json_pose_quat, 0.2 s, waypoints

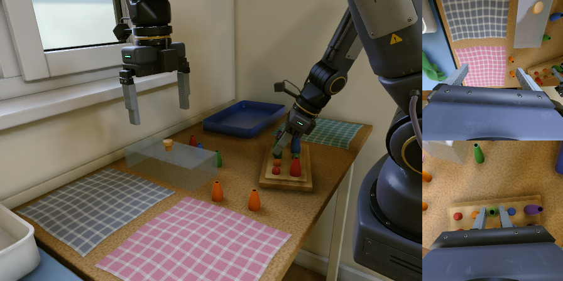R 426 -13 57, 44 23 -87, 47 -88 0, 28. L 486 323 235, 0 0 -100, 0 -100 0, 110. Base. Camera 24 669 397, 64 -67 -37, -73 -68 -4
{"right": {"position": [0.426, -0.013, 0.057], "rotation": [0.062, -0.937, -0.233, -0.251], "gripper": 0.028}, "left": {"position": [0.486, 0.323, 0.235], "rotation": [0.001, 1.000, 0.000, -0.001], "gripper": 0.110}, "base": [0.000, 0.000, 0.000]}

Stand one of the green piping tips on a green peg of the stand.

{"right": {"position": [0.427, -0.012, 0.052], "rotation": [0.062, -0.937, -0.232, -0.252], "gripper": 0.024}, "left": {"rotation": [0.000, 1.000, 0.000, 0.000]}}
